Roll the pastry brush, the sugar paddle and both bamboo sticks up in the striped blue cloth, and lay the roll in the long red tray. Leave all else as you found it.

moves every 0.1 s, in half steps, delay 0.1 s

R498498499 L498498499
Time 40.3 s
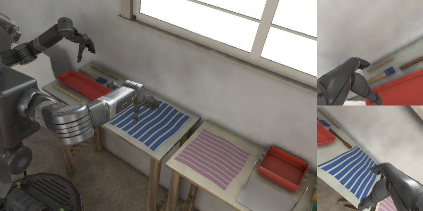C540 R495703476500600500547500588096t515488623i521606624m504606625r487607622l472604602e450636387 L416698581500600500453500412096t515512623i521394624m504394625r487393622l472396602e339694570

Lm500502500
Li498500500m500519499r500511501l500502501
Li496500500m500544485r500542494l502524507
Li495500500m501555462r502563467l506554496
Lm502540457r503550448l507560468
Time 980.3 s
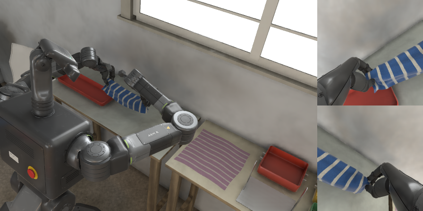C540 R500717512500600499567501575000t515537624i524548625m506546624r490543556l478542551e532677431 L448717550501600500447500415000t516462624i524445625m506448625r490457556l478458551e363703529

B500510500
B500509500
B500509500
B500508500
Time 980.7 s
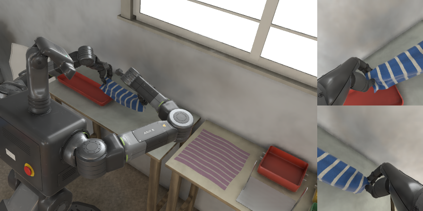C540 R497717515500600499567501575000t515537624i524548625m506546624r490543556l478542551e529677434 L445717552501600500447500415000t516462624i524445625m506448625r490457556l478458551e360703532

B500507500
B500506500
B500506500
B500505500
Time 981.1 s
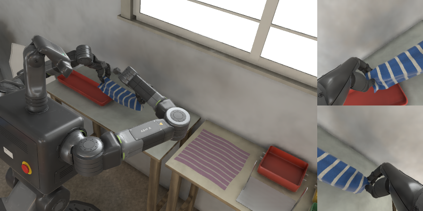C540 R494717516500600499567501575000t515537624i524548625m506546624r490543556l478542551e526677435 L442717554501600500447500415000t516462624i524445625m506448625r490457556l478458551e357703533

B500503500
B500502500
hold
hold
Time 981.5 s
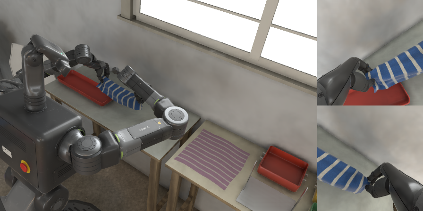C540 R493717517500600499567501575000t515537624i524548625m506546624r490543556l478542551e525677436 L441717555501600500447500415000t516462624i524445625m506448625r490457556l478458551e356703534

hold
B500501500
hold
B500502500
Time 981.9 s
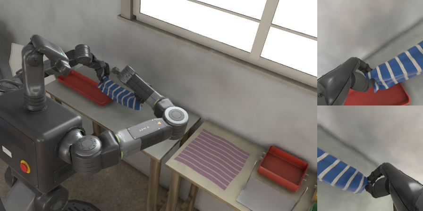C540 R493717517500600499567501575000t515537624i524548625m506546624r490543556l478542551e525677436 L441717555501600500447500415000t516462624i524445625m506448625r490457556l478458551e356703534

hold
B500502500
B500503500
B500504500
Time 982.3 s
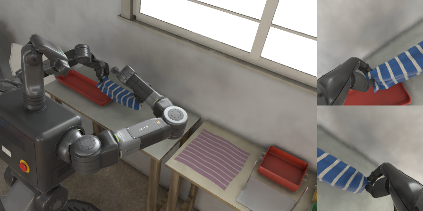C540 R492717518500600499567501575000t515537624i524548625m506546624r490543556l478542551e524677437 L440717556501600500447500415000t516462624i524445625m506448625r490457556l478458551e355703535

B500504500
B500503500
B500503500
B500504500
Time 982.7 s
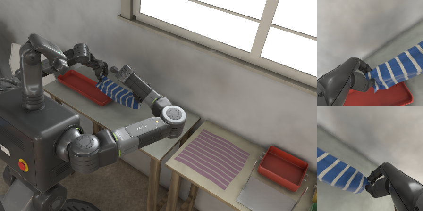C540 R491717519500600499567501575000t515537624i524548625m506546624r490543556l478542551e523677438 L439717557501600500447500415000t516462624i524445625m506448625r490457556l478458551e354703536

B500505500
B500505500
B500505500
B500505500
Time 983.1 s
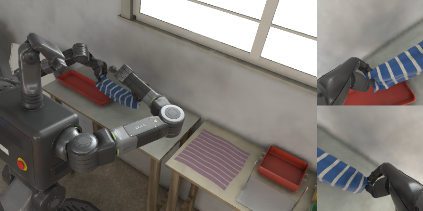C540 R489717520500600499567501575000t515537624i524548625m506546624r490543556l478542551e522677439 L437717558501600500447500415000t516462624i524445625m506448625r490457556l478458551e353703537

B500505500
B500505500
B500506500
B500506500
